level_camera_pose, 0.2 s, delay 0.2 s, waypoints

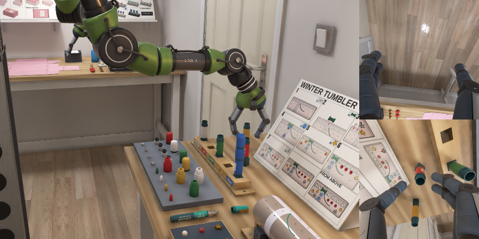R 222 425 1096, 0 100 0, -100 0 -2, 43, tips 0 -31 145, 12 30 147, -12 30 147. L -472 321 1875, 0 100 0, -93 0 -36, 126, tips 0 75 145, 12 -74 147, -12 -74 147. Base. Camera 519, 1 33 94, 100 -2 0
R556606524500600500400500498043t500500500i500500500m500500500 L382580719500600500407500464126t500500500i500500500m500500500 B500500500

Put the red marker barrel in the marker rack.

R556607524500600500400500499043t500501500m500499500
